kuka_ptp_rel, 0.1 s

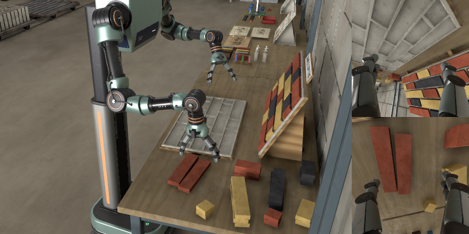R joints 14 20 92 21 -100 1, 512 -348 972, 10 2 -99, 99 -1 10, 126, tips 0 -75 146, 12 74 147, -12 74 147. L joints -16 47 123 59 -69 -116, 422 271 1033, 36 -40 -85, 74 67 0, 126, tips 0 75 145, 12 -74 147, -12 -74 147. Torso joints 880. Base. Camera 879 -1488 1791, -33 81 -48, 92 38 0

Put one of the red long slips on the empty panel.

R: PTP_REL {A1 0.46, A2 -0.09, A3 -0.12, A4 -0.26, A5 -1.42, A6 1.19}
